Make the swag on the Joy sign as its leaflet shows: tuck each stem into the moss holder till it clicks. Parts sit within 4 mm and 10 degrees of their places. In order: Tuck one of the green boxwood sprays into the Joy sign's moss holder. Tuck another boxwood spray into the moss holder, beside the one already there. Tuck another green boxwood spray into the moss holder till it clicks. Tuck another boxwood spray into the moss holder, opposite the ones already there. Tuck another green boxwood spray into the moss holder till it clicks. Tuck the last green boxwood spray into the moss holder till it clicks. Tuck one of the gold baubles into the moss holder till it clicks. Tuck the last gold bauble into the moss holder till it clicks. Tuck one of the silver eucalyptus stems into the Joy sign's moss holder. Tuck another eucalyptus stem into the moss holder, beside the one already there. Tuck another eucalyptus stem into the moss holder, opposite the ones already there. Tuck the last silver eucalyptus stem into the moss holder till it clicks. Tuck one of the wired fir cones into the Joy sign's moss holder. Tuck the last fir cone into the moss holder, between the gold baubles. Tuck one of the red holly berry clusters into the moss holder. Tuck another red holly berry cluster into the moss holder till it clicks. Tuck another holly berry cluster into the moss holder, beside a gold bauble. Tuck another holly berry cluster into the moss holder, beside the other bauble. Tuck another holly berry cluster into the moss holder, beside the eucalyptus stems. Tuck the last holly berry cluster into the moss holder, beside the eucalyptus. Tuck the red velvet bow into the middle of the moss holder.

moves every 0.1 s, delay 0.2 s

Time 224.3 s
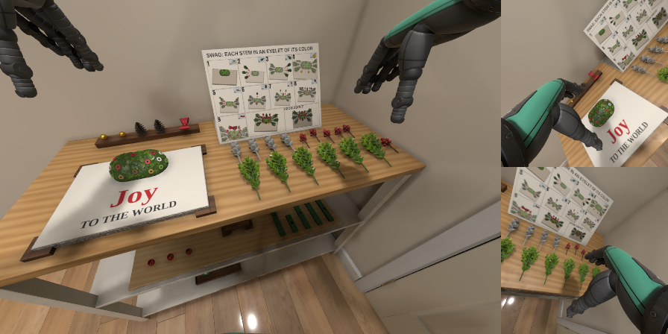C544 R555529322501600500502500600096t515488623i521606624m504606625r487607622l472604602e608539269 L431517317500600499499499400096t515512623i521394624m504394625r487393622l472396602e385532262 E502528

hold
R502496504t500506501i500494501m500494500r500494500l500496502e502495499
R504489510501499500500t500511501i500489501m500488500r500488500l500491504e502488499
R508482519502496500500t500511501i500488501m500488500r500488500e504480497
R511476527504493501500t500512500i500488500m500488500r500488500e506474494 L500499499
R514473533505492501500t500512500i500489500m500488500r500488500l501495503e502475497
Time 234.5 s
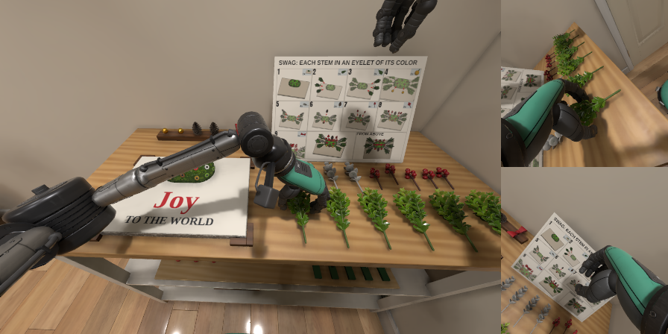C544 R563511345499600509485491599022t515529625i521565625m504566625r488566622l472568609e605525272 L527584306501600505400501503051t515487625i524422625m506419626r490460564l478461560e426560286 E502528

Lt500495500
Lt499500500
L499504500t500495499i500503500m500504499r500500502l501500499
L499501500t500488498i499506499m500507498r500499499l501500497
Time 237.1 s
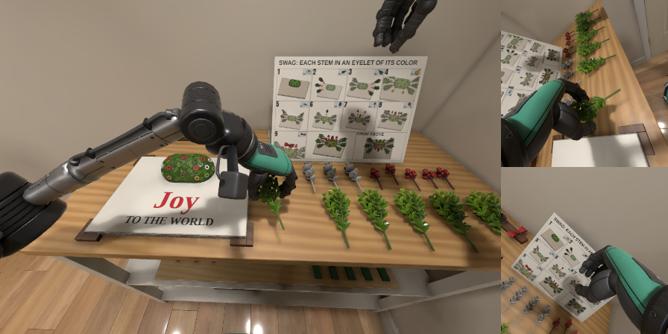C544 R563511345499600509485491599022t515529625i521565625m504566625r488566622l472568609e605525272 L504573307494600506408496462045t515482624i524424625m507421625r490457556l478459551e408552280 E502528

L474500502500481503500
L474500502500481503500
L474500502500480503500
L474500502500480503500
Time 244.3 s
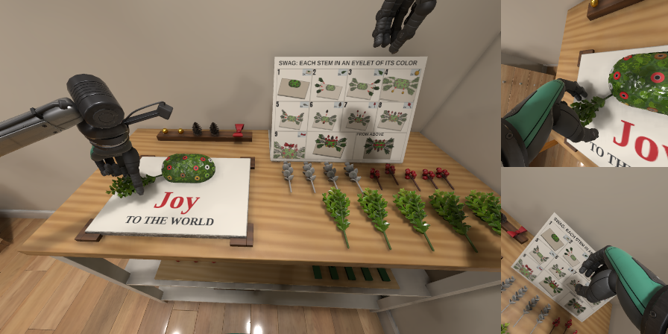C544 R563511345499600509485491599022t515529625i521565625m504566625r488566622l472568609e605525272 L426578319504595469570475433074t515497625i524409625m506408626r490460562l478461556e382538258 E502528

L499481506r500500502l500500502
L500478507r500500502l501500502
L500477508r500500502e503488506
L499481507e502486504
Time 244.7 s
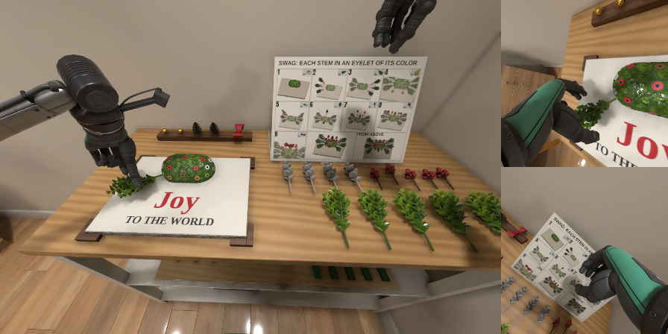C544 R563511345499600509485491599022t515529625i521565625m504566625r488566622l472568609e605526272 L426571321504595469570475433077t515499625i524408625m506407625r490460565l478461559e384537260 E502528

L499485504e502489504
L500492502
hold
hold
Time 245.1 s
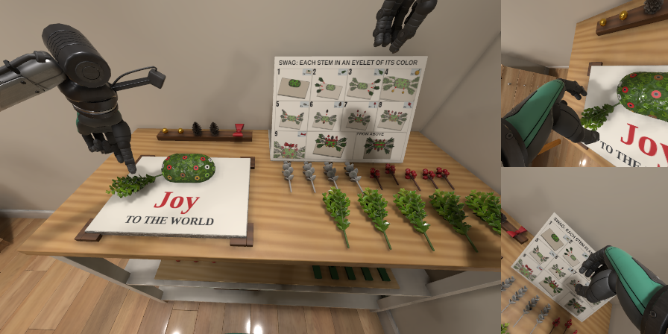C544 R563511345499600508485492599022t515529625i521565625m504566625r488566622l472568609e605525272 L426564323504595469570475433077t515499625i524408625m506407625r490460566l479461560e385532262 E502528

hold
hold
hold
hold
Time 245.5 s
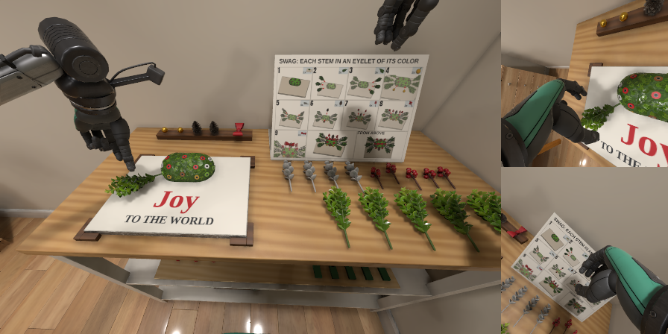C544 R563511345499600509485491599022t515529625i521565625m504566625r488566622l472568609e605525272 L426564323504595469570475433077t515499625i524408625m506407625r490460566l479461560e385532262 E502528

L510498498501501500500t500504500i500495500m500496500e502495502
L521497497501503500500e506490507
L532498495501509500500i500497500e508487510
L537501494501514500500e508487510
L537501494502518500500e508488509
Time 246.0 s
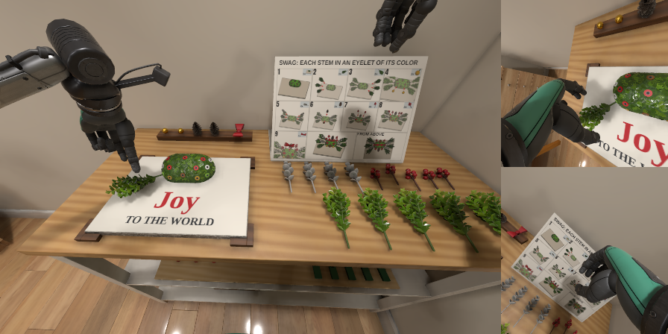C544 R563511345499600509485491599022t515529625i521565625m504566625r488566622l472568609e605526272 L434564322503595470566475429084t515503625i524403625m506404625r490460566l479461560e387529264 E502528

L534499494503519500500e508491508
L532500493503520500500e506497507
L531500493502520499500e508498508
L532501494502520499500
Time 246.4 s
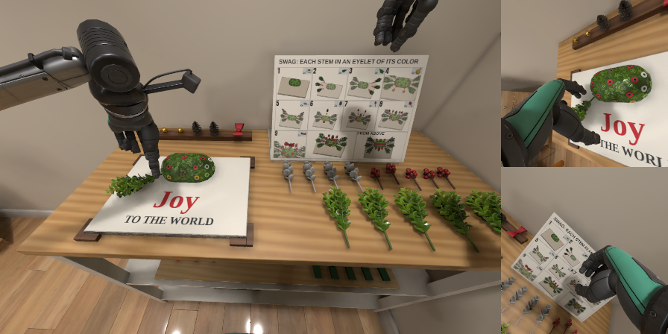C544 R563511345499600508485491599022t515529625i521565625m504566625r488566622l472568609e605525272 L446564320495596473548478415085t515503625i524403625m506404625r490460566l479461560e390525268 E502528

L532501494502520499500
L531501494502520499500
L531501494502520499500
L531501494503520498500
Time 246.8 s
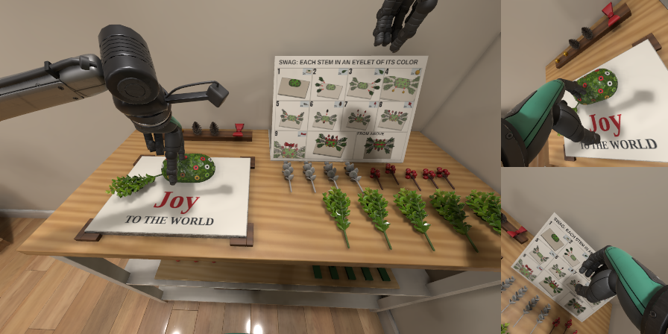C544 R563511345499600508485491599022t515529625i521565625m504566625r488566622l472568609e605525272 L460564318489597478521480404085t515503625i524403625m506404625r490460566l479461560e393525272 E502528

L531501494502520498500
L531501493502520498500e508498507
L531501493502520498500e509500508
L530500494502520498500e510506509
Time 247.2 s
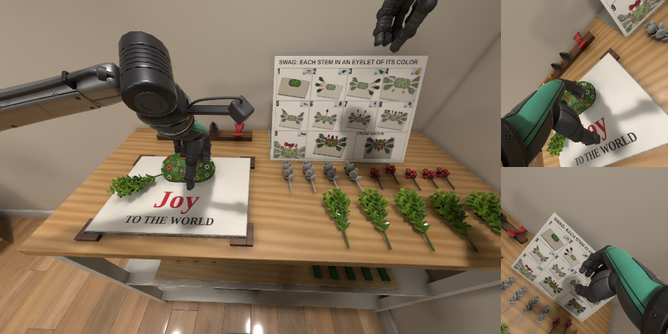C544 R563511345499600509485491599022t515529625i521565625m504566625r488566622l472568609e605525272 L473565316485598485492483402085t515503625i524403625m506404625r490460566l479461560e397525275 E502528

L530501494501519497500e511508509
L531501494501519497500
L531501494502520497500
L530501494502520497500
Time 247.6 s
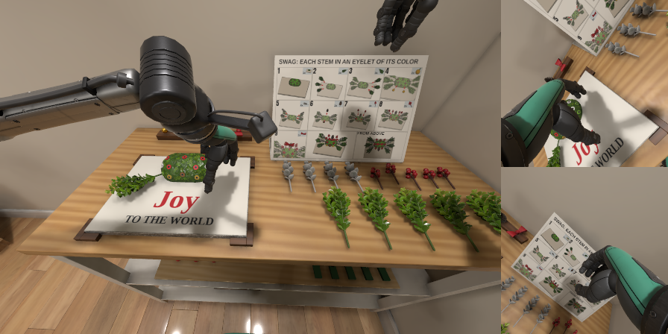C544 R563511345499600509485491599022t515529625i521565625m504566625r488566622l472568609e605525272 L485566314484598492464486408085t515503625i524403625m506404625r490460566l479461560e402528279 E502528

L530501494501520497500
L530501494501520498500
L530501494501520497500
L530501494500520497500e514503508
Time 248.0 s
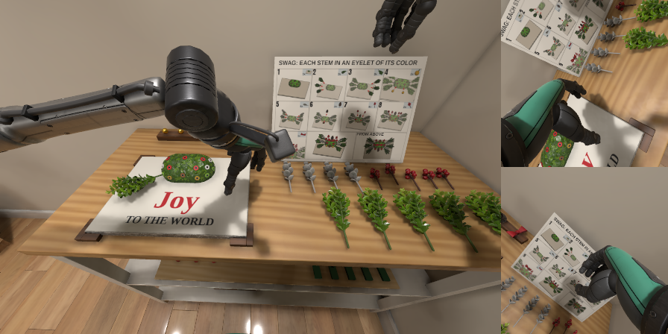C544 R563511345499600509485491599022t515529625i521565625m504566625r488566622l472568609e605525272 L499566312486599498438490422085t515503625i524403625m506404625r490460566l479461560e408530283 E502528

L530501494500520497500e515502508
L531501494500520497500
L530501494500519497500
L530501494500519497500
